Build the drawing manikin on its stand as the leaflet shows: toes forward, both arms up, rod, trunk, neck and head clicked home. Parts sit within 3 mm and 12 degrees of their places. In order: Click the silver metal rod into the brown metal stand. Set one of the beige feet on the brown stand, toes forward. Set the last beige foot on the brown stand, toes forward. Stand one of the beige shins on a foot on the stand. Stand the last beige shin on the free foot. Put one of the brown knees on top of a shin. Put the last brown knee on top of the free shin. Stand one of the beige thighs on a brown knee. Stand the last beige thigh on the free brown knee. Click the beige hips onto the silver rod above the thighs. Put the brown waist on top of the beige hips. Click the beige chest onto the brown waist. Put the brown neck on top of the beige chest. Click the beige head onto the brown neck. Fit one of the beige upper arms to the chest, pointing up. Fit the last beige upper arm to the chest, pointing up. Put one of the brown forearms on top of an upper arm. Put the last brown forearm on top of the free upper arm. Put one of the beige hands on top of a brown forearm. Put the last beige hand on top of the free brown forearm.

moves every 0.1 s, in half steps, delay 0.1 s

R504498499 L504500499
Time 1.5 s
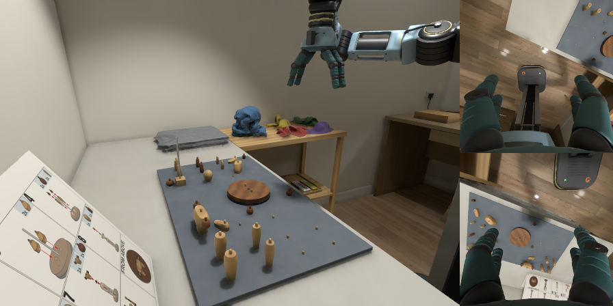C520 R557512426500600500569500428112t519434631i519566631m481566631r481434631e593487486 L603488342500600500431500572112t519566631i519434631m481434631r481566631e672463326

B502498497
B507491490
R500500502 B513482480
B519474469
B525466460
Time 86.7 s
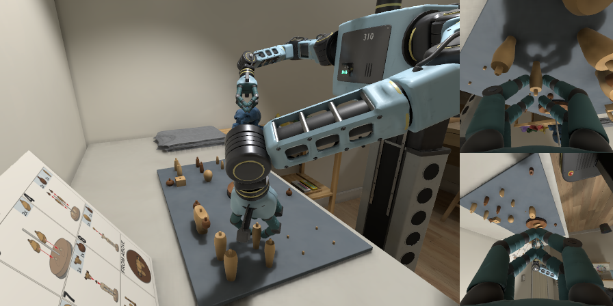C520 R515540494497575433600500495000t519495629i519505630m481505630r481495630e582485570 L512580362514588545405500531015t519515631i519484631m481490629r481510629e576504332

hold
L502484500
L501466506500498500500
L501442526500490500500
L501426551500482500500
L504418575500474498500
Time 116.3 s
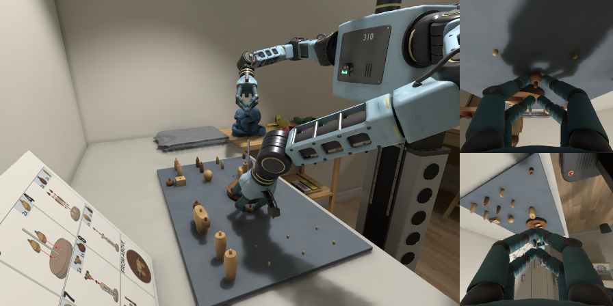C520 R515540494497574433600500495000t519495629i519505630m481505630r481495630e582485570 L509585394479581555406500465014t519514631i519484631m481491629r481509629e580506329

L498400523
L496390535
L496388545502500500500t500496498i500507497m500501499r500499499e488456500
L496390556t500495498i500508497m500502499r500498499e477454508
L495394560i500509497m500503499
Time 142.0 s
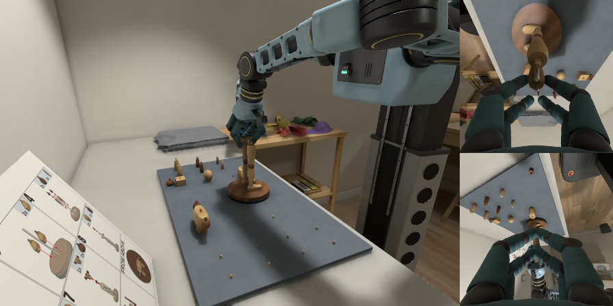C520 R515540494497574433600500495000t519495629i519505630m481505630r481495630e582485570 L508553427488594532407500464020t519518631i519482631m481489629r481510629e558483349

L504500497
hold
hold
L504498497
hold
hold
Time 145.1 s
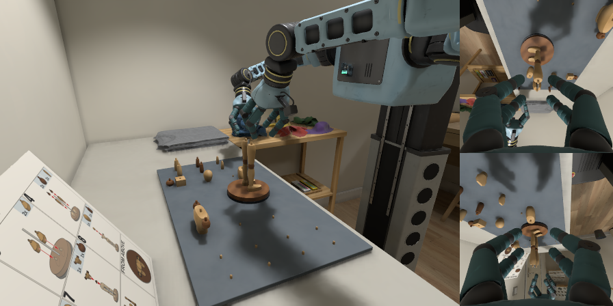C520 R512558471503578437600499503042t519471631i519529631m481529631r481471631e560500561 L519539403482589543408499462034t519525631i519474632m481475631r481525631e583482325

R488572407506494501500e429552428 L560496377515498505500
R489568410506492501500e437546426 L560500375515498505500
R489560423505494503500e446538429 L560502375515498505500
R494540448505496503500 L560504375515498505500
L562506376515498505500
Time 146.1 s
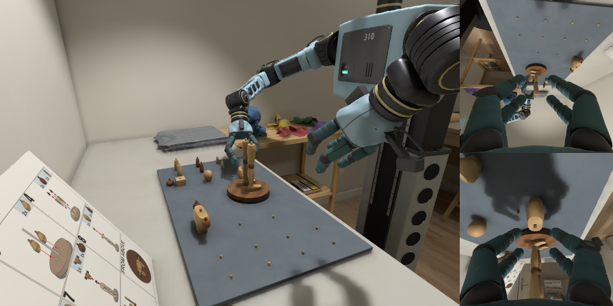C520 R509576448506581442600500509043t519471631i519529631m481530631r481471631e544513544 L542539352472574560409500458034t519525631i519474632m481475631r481525631e634491320

hold
L502498502
hold
hold
hold
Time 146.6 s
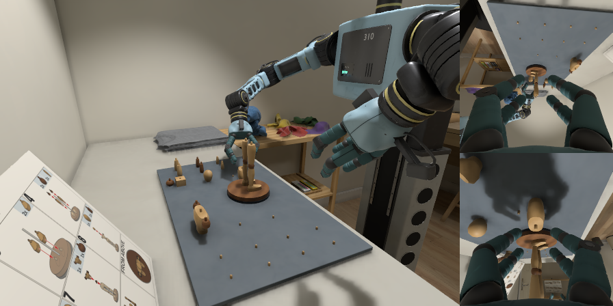C520 R508576448506581442600500509043t519471631i519529631m481530631r481471631e544513544 L543540350472574561409500458034t519525631i519474632m481475631r481525631e635492320

R499500504 L501498504
hold
hold
hold
hold
R501518496
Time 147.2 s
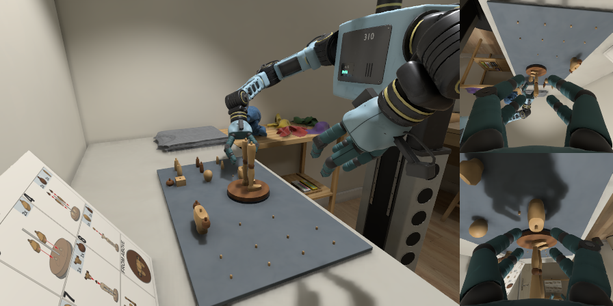C520 R508576448506581442600500509043t519471631i519529631m481530631r481471631e544513544 L543540351472574561409500458034t519525631i519474632m481475631r481525631e635491320

R502538489498502500500
R502548487
R502542489
R503526493
R504512497
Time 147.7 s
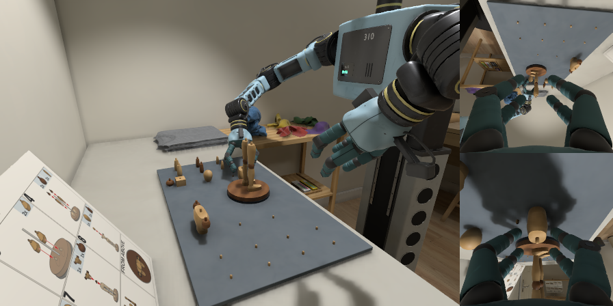C520 R508584446505581441600500509043t519471631i519529631m481530631r481471631e543516541 L543540351472574561409500458034t519525631i519474632m481475631r481525631e635491320

hold
hold
hold
Rt500511500i500488500m500488500r500512500
hold
Rt500508500i500492500m500492500r500508500
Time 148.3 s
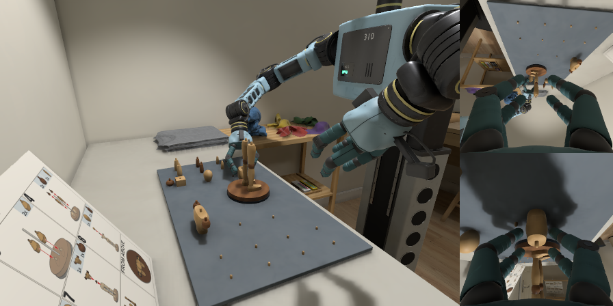C520 R508585446505581441600500508032t519476631i519524631m481525631r481476631e543517541 L543540351472574561409500458034t519525631i519474632m481475631r481525631e635491320

Rt500506498i500488496m500490497r500510497
Rt500516494i500474489m500478490r500522490
Rt500524488i500462479m500468481r500532481
Rt500523489i500464480m500475485r500525485
Rt500524489i500462479m500481489r500519489
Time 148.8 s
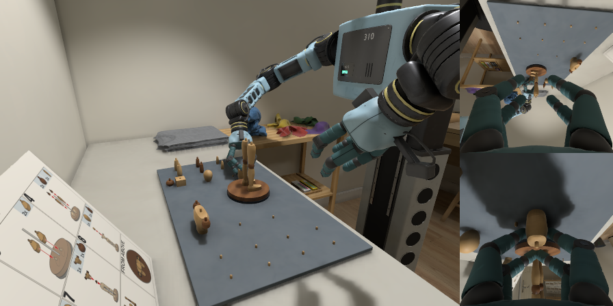C520 R508585446505581441600500508025t519480630i519521631m481505625r481495625e543517541 L543540351472574561409500458034t519525631i519474632m481475631r481525631e635491320

Rt500523490i500463480m500482490r500518490
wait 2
R500486502
R500470502t500522491i500464481m500483490r500517490
R500444502500496500500
R502420500500492500500t500522492i500465482m500484491
R502400498500488500500r500516491
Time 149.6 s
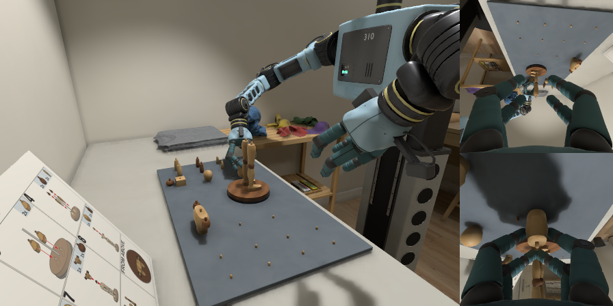C520 R508581446505581441600500509025t519480630i519521631m481505626r481495626e543515541 L543540351472574561409500458034t519525631i519474632m481475631r481525631e635491320

R503390493500486500500
R501384486500486500500
R502384477500486500500t500520492i500467484m500486492r500514492
R500384467500486500500
R500388457500486500500t500519493i500468485m500487493r500513493
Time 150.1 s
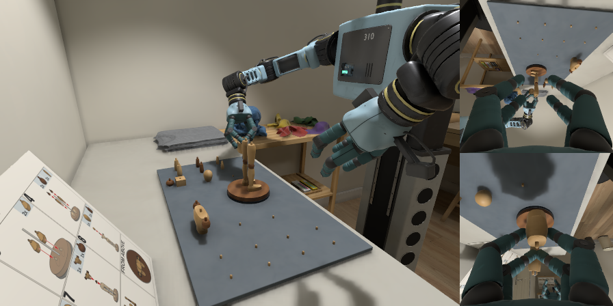C520 R508558444510581442598500517025t519480630i519521631m481505626r481495626e540508542 L543540351472574561409500458034t519525631i519474632m481475631r481525631e635491320

R497398443500486498500i500469485
R499414429500486498500
R508448413500484500500
R518480403500486500500i500469486m500488494r500512494
R525504408498488500500t500518493e471498422
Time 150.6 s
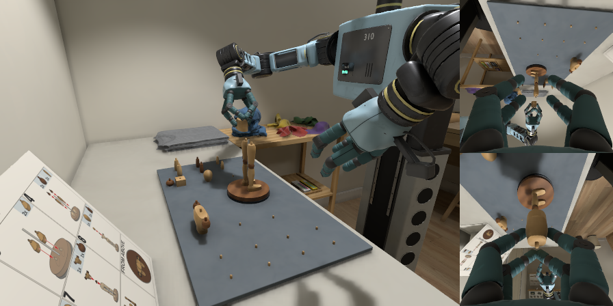C520 R508538431517581444596500528025t519480630i519521631m481506626r481495626e532503530 L543540351472574561409500458034t519525631i519474632m481475631r481525631e635491320

R527514426498492500500i500470486e480500437
R518512456498494502500e488500459
Re496506480
R504502497
hold
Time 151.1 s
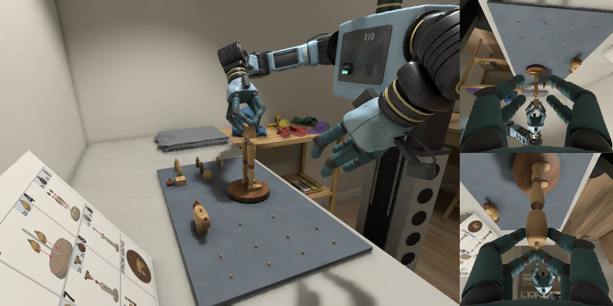C520 R512540416520581445594500534025t519480630i519521631m481506626r481495626e528503518 L543540350472574561409500458034t519525631i519474632m481475631r481525631e635492320

hold
hold
R503506504t500517494i500471487m500489494r500511494
R503512506500498500500
R503518506
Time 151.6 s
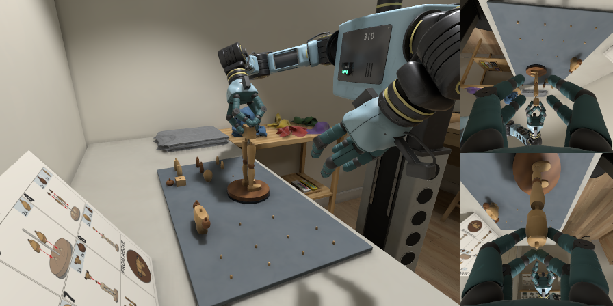C520 R512540416520581445594500534025t519480630i519521631m481506626r481495626e528503518 L543540351472574561409500458034t519525631i519474632m481475631r481525631e635491320

R501518504
R501516504
R502514502
R503512504
R501510504
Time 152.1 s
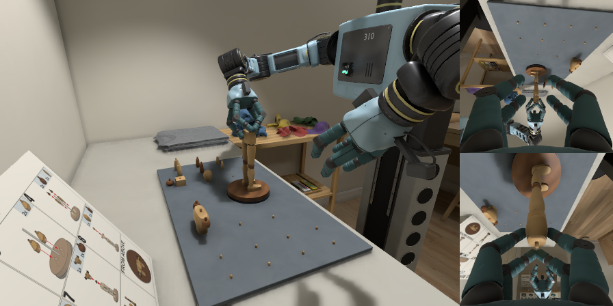C520 R512544416521581445594500535025t519480630i519521631m481506626r481495626e528505518 L543540351472574561409500458034t519525631i519474632m481475631r481525631e635491320

R501508504
R500508502
hold
R501506504
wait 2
R500500502
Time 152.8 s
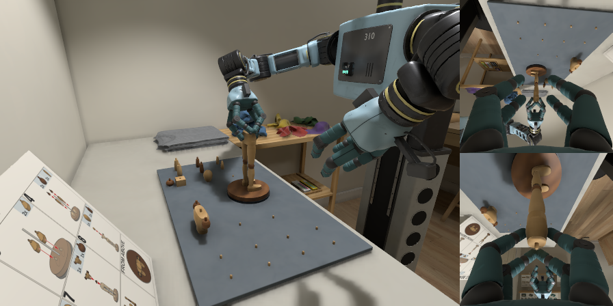C520 R512545416520581445594500535025t518480630i519521631m481506626r481495626e528505518 L543540351472574561409500458034t519525631i519474632m481475631r481525631e635491320

R500494502
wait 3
Rt500513496i500478491m500492496r500508496
Rt500504499i500492498m500497499r500503499
Rt500499500i500501500m500501500r500499500
Rt500497500i500503500m500503500r500497500
Rt500495500i500504500m500505500r500495500
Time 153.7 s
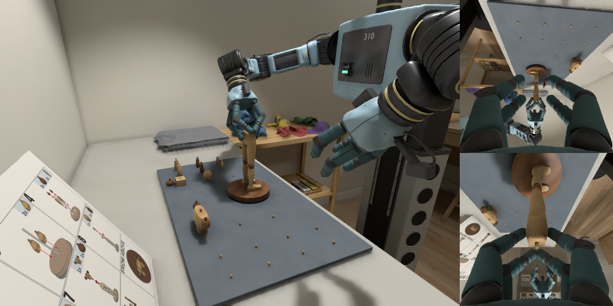C520 R512545416521581445594500535028t519479631i519523632m481507627r481494627e528505518 L543540351472574561409500458034t519525631i519474632m481475631r481525631e635491320

Rt500491500i500507499m500515502r500485502
Rt500495500m500516503r500483503
Rt500498500i500502499m500514503r500486503
Ri500499500m500509502r500491502
hold
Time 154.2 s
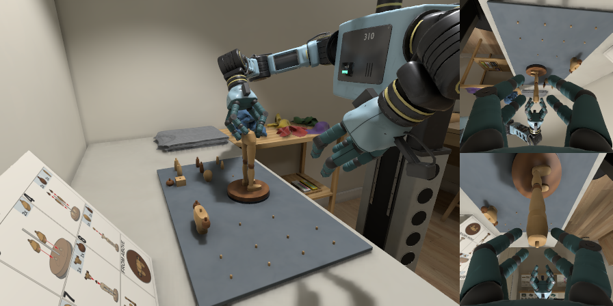C520 R512544416520581445594500535043t519471631i519530631m481522629r481477630e528505518 L543540351472574561409500458034t519525631i519474632m481475631r481525631e635491320

Rm500503501r500497501
hold
hold
R495482519500502500500
R486466535500506500500
R470458548500520500500
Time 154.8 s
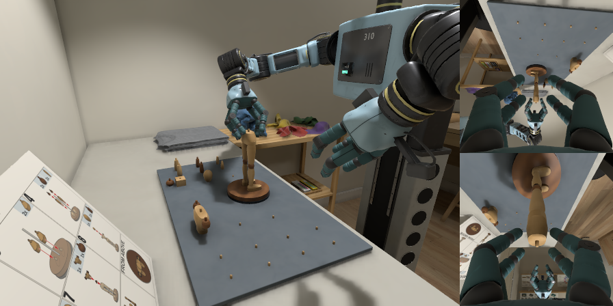C520 R511543418520581445594500535041t519472631i519528631m481528631r481472631e528505519 L543540350472574561409500458034t519525631i519474632m481475631r481525631e635491320

R455464551500534500500
R440480546500542500500
R427496536500546500500
R422512527500546500500
R421524521500548500500
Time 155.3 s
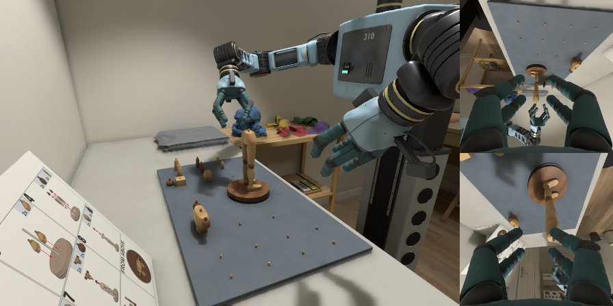C520 R499538427505581442600500509040t519472631i519528631m481528631r481472631e530502527 L543540351472574561409500458034t519525631i519474632m481475631r481525631e635491320

R422532519500548500500
R424536518498548500500
R428540518498548500500
R430546515500548502500
R434552515500548502500
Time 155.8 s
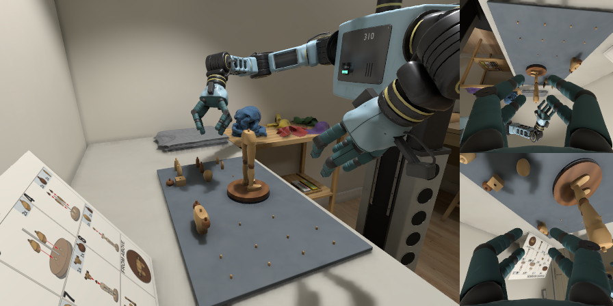C520 R482545430486581443597499474040t519472631i519528631m481528631r481472631e531503527 L543540351472574561409500458034t519525631i519474632m481475631r481525631e635491320

R437556514500548502500
R440558515500548502500
R440560515500548502500
R441562513500548502500
R441562511500548502500e493516461
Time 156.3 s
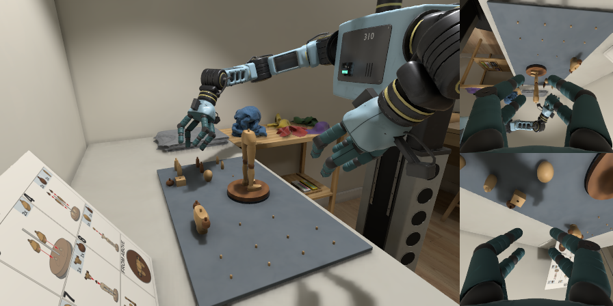C520 R468558433467581452582500443040t519472631i519528631m481528631r481472631e530506523 L543540351472574561409500458034t519525631i519474632m481475631r481525631e635491320

R443562509500548502500
R442562507500548502500
R443562503500548502500
R444560496500548502500
R444560492500548502500
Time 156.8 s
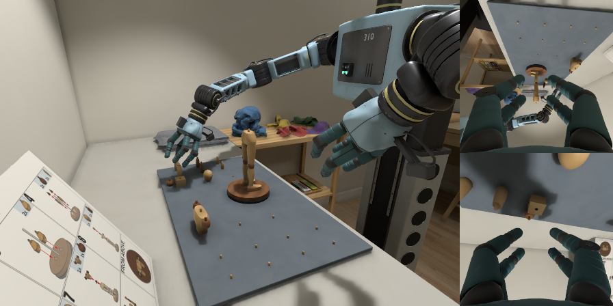C520 R454571435452581466557500418040t519472631i519528631m481528631r481472631e529511513 L543540351472574561409500458034t519525631i519474632m481475631r481525631e635492320

R449556489500546502500
R466540492500532502500
R485520497500518502500
hold
hold
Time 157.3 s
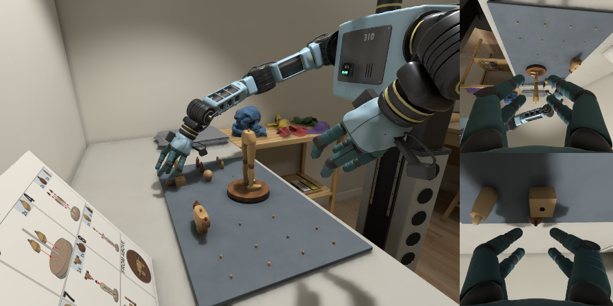C520 R445580433445581479536500407040t519472631i519528631m481528631r481472631e529515497 L543540350472574561409500458034t519525631i519474632m481475631r481525631e635492320

hold
hold
R502514502
R503528504
R503536506
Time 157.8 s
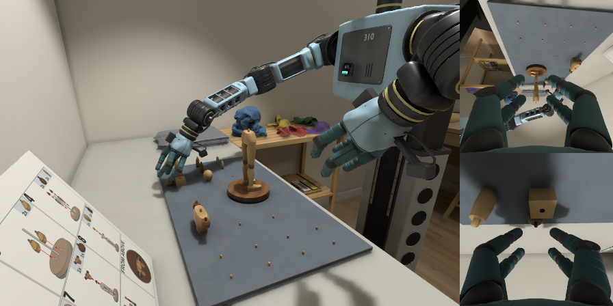C520 R445581433445581479535500406040t519472631i519528631m481528631r481472631e529515496 L543540351472574561409500458034t519525631i519474632m481475631r481525631e635492320

R505532503
R503520504
hold
hold
hold
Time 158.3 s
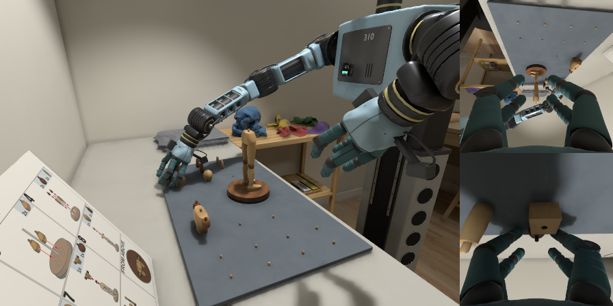C520 R446587434445581479535500406040t519472631i519528631m481528631r481472631e531517493 L543540351472574561409500458034t519525631i519474632m481475631r481525631e635492320

Rt500505500i500494500m500494500r500506500
Rt500502500i500498500m500498500r500502500
Rt500504500i500493499m500493499r500507499
Rt500504500i500494499m500494499r500506499
Rt500503500m500495499r500505499
Rt500503499i500496499m500496499r500504499
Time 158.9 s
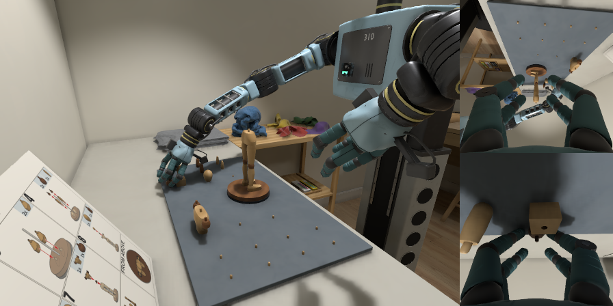C520 R446587434445581479535500406029t519477631i519521630m481521630r481479630e531517493 L543540351472574561409500458034t519525631i519474632m481475631r481525631e635492320

Rt500503500i500497500m500497500r500503500
Rt500503499i500496499m500497499r500504499
Rt500502500i500498500m500498500r500502500
Rt500502500i500497500m500498500r500502500
hold
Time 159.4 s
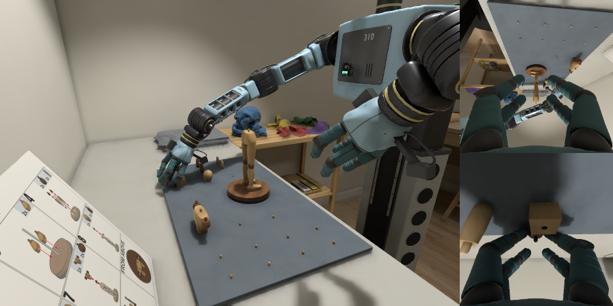C520 R446587434445581479535500406023t519479630i519519630m481517630r481483630e531517493 L543540351472574561409500458034t519525631i519474632m481475631r481525631e635492320

R502492502t500502500
R502478502t500503499i500497499m500498500r500502500
R504454501500494500500i500496499
R512426500500484500500
R524404498500474500500
R541394492500466500500
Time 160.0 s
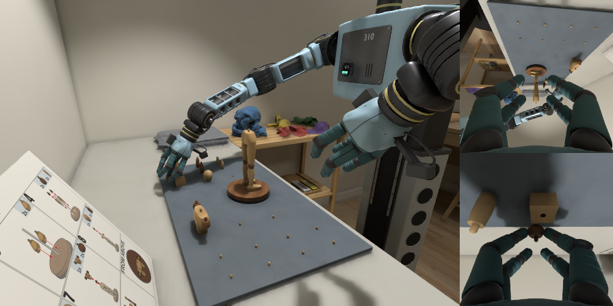C520 R446580433445581478538500408022t519480630i519518631m481515630r481486630e529515497 L543540351472574561409500458034t519525631i519474632m481475631r481525631e635492320

R557392487500460498500t500503500i500495499m500499500r500501500
R570396485500458498500i500494498m500498499r500502499e495458568
R578398481500456498500t500504499i500493498m500497499r500503499e497458560
R580400481500456498500t500506499i500491498m500496499r500504499e497456549
R582402480500456498500e500464541
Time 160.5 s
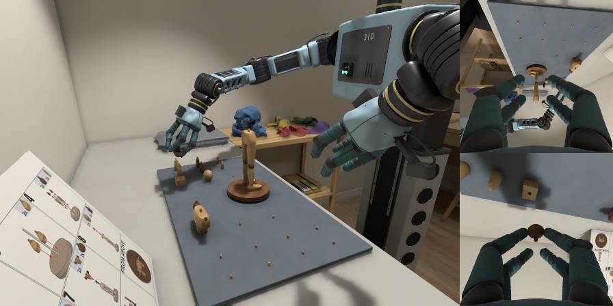C520 R458558430453581464562501421022t519480631i519518630m481513629r481487629e527507513 L543540351472574561409500458034t519525631i519474632m481475631r481525631e635492320

R584404480500456498500e500466535
R592410481500456498500
R599422477500456498500
R609440475500456498500t500504498i500493497m500501500r500499500
R617460472500456498500t500503499i500494498m500502501r500498501
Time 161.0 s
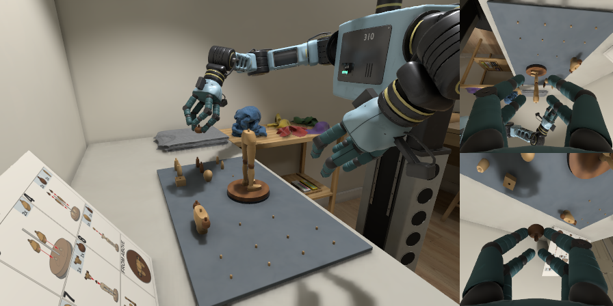C520 R476539425467581452583500444021t519481631i519518631m481510629r481490629e528500521 L543540351472574561409500458034t519525631i519474632m481475631r481525631e635492320

R621478473500456498500i500495498m500503501r500497501
R625490472500456498500t500504499i500492497m500501500r500499500
R617498474500458498500t500505498m500499499r500501499
R604500478500464498500t500506498i500491497m500497499r500503499
R576500484500474498500
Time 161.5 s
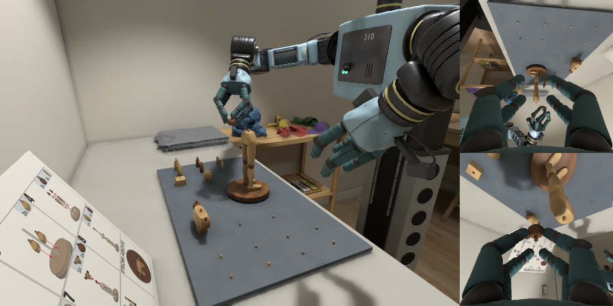C520 R501534419483581444596500472021t519481631i519518631m481511629r481489629e528499523 L543540351472574561409500458034t519525631i519474632m481475631r481525631e635492320

R545500491
hold
R506500501500496500500
hold
hold
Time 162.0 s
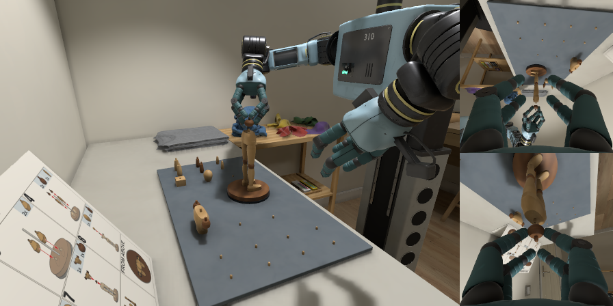C520 R511534416490581442599500483021t519481631i519518631m481509628r481491628e528500523 L543540351472574561409500458034t519525631i519474632m481475631r481525631e635492320

R503498504
hold
R498502502497500496500
R496506503495500493500
R496512503
R498514502
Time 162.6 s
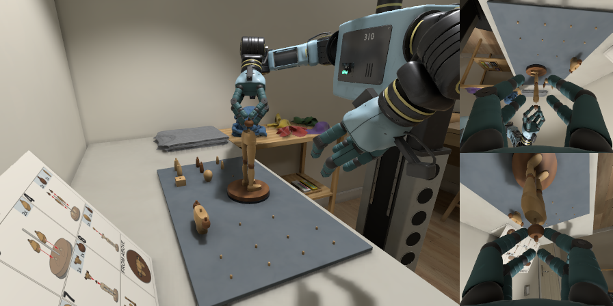C520 R511534416492581441599498484021t519481631i519518631m481509628r481491628e529501523 L543540351472574561409500458034t519525631i519474632m481475631r481525631e635492320

R500516502
R502514502e500500500
R502510502
hold
hold
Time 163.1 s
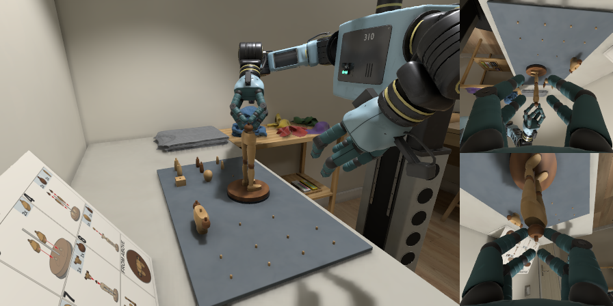C520 R511538416493580441599497484021t519481631i519518631m481509628r481491628e529502524 L543540351472574561409500458034t519525631i519474632m481475631r481525631e635492320

hold
Rt500504499i500493498
Rt500501500i500498499
Rt500499500i500501500m500501500r500499500
Rt500497500i500503500m500503500r500497500
Rt500495500i500505500m500506500r500494500
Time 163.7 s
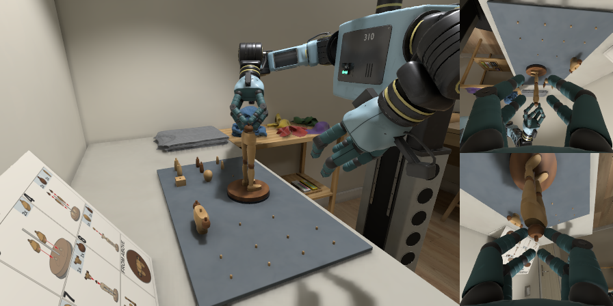C520 R511538416493580441599497484023t519480631i519519631m481509628r481491628e529502524 L543540351472574561409500458034t519525631i519474632m481475631r481525631e635492320

Rt500492500i500507500m500513502r500487502
Rt500496500i500505500m500513502r500487502
Rm500510502r500489502
Rm500506501
hold
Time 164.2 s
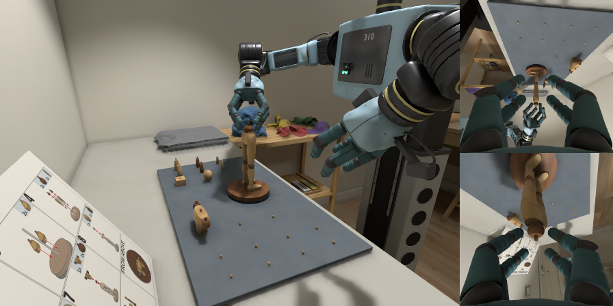C520 R511538416493580441599497484036t519473631i519526631m481522630r481478630e529502524 L543540351472574561409500458034t519525631i519474632m481475631r481525631e635492320

hold
R505494526 L468516514t500505500i500495499m500495500r500505500
R508488551 L434534527502502502500
R508490584498498500500 L407548538
R508496606496496501500 L396552544502502502500
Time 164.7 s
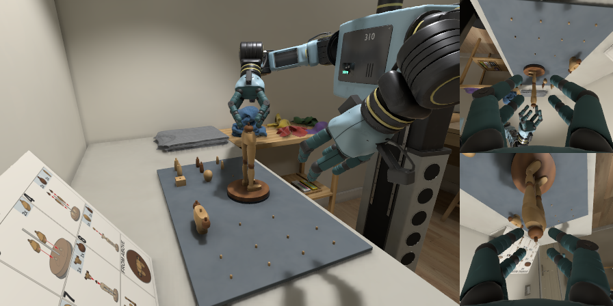C520 R511537421493580440599497484036t519474631i519526631m481525631r481475631e530501527 L536543353472574562409500459042t519529631i519471631m481471631r481529631e630491319

R508500619496494503500 L394552544502502502500
R509502622496494503500 L394552544503502504500e372496504
R509506622496494501500 L394554542
R509506622496494501500 L394554542501500504500
R509508622496494501500 L394554542503500504500
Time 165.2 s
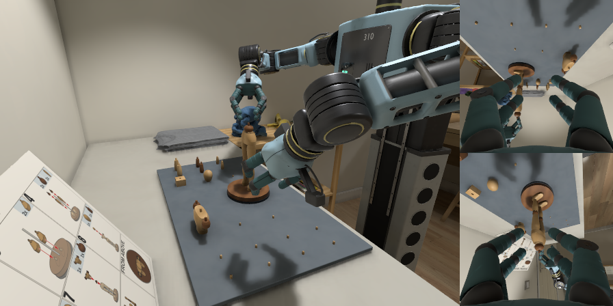C520 R513537445493578438599498487036t519474631i519526631m481525631r481475631e543500548 L514555362474572564408501461044t519530631i519470631m481470631r481530631e603490318

R507508623496494501500 L394554542
R507508625496494501500 L394554542503500504500
R507506623496494501500 L394554542
R507506623496494501500 L398552540501500504500
R507506623498494500500 L409546536501500504500
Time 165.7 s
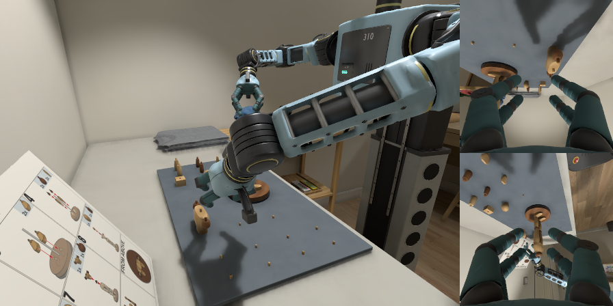C520 R514538471495576435600499491036t519474631i519526631m481525631r481475631e565494564 L491566371474570567407501463044t519530631i519470631m481470631r481530631e578497329

R507506621498494502500 L440532526
R507504611498494502500 L470516514500498502500
R508502576498496500500
R505500538
hold
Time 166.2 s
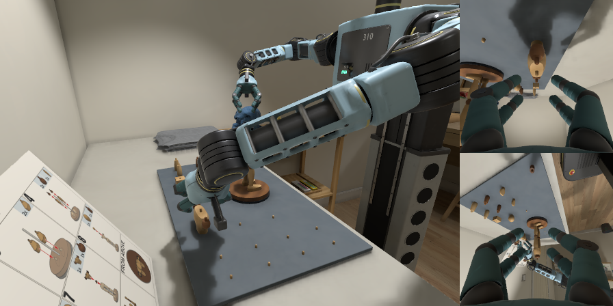C520 R515539493496574433600500494036t519474631i519526631m481525631r481475631e581485569 L481571375474569567407500463044t519530631i519470631m481470631r481530631e566504340

hold
hold
hold
hold
hold
R504500497 L504498497
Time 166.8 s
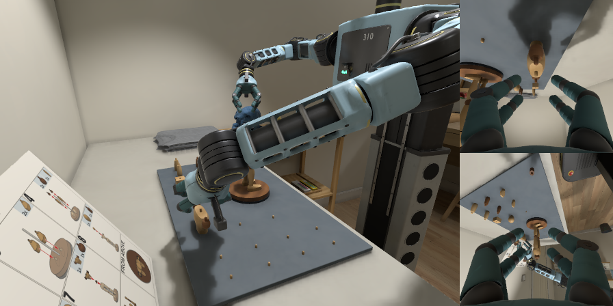C520 R515540494497574433600500495036t519474631i519526631m481525631r481475631e582485570 L480572375473569567407500463044t519530631i519470631m481470631r481530631e566504340

R504500497
hold
hold
hold
L501518506
L500538510
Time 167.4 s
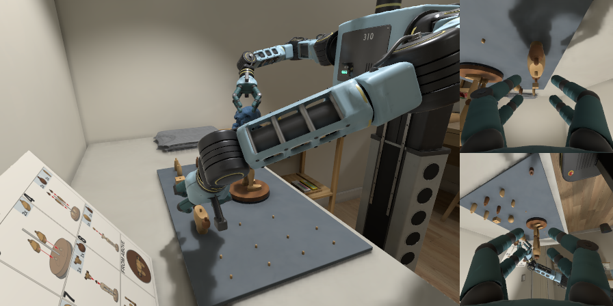C520 R515540494497574433600500495036t519474631i519526631m481525631r481475631e582485570 L481571375473569567407500463044t519530631i519470631m481470631r481530631e566504340

L499548514
L498544513
L500528508
hold
hold
